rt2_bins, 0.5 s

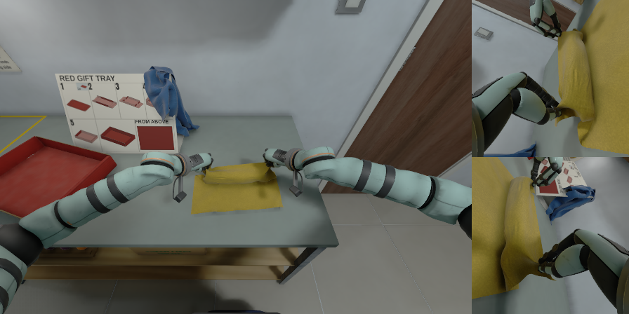R 584 -114 850, 44 0 -90, 53 80 26, 0, tips 14 31 105, 20 39 105, 2 38 106. L 570 100 843, 45 -1 -89, -52 81 -27, 0, tips 11 -30 104, 15 -42 105, 3 -35 103. Base. Head 0 36. Camera 178 0 1314, 68 0 -73, 0 -100 0

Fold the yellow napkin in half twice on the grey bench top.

0 103 127 109 128 110 128 255 128 128 128 128 128 128 128 128 128 106 128 112 128 110 128 255 128 128 128 128 128 128 128 128 128 128 128 128 128 128
